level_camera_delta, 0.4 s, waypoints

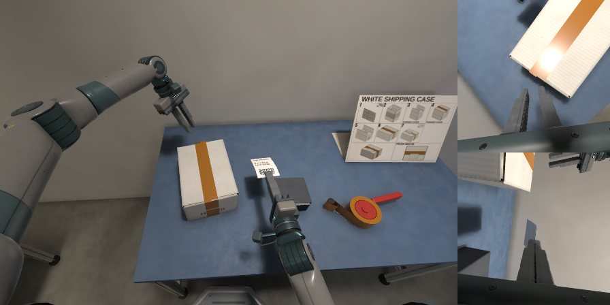R 135 578 378, -13 10 99, -2 -99 10, 0. L -156 572 609, 35 94 -7, -52 14 -84, 20. Base. Head 0 50. Camera 1542, 0 77 64, 100 0 0

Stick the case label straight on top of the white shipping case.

R402495531500493500499 L553497472513553522505 B500500500
